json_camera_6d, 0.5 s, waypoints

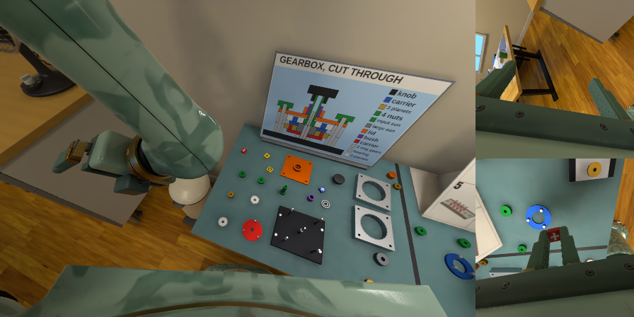R 588 260 339, -1 54 84, -24 81 -53, 17. L -232 29 301, -85 24 47, 53 32 78, 110. Base. Camera 1313, 0 -56 -83
{"right": {"position": [0.588, 0.260, 0.339], "rotation": [0.970, 0.209, -0.127, -0.244, 0.812, -0.530], "gripper": 0.017}, "left": {"position": [-0.232, 0.029, 0.301], "rotation": [-0.034, -0.916, 0.399, 0.530, 0.322, 0.784], "gripper": 0.110}, "base": [0.000, 0.000, 0.000]}

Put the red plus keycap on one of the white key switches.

{"right": {"position": [0.673, 0.343, 0.305], "rotation": [0.944, 0.279, -0.179, -0.331, 0.789, -0.517], "gripper": 0.000}, "left": {"position": [-0.232, 0.030, 0.301], "rotation": [-0.034, -0.916, 0.399, 0.530, 0.322, 0.784], "gripper": 0.110}, "base": [0.000, 0.000, 0.000]}
